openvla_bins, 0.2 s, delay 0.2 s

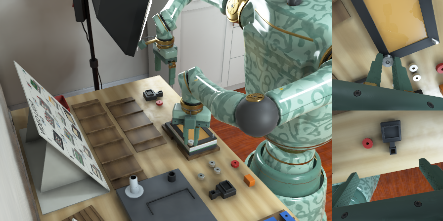R -6 -137 1471, -1 82 57, -44 -51 74, 108. L 77 93 1202, 1 83 56, 98 11 -17, 18. Base. Camera 825, -1 -82 -57

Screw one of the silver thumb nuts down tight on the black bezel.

128 128 128 128 128 128 250 128 128 129 128 175 161 24 128 128 128
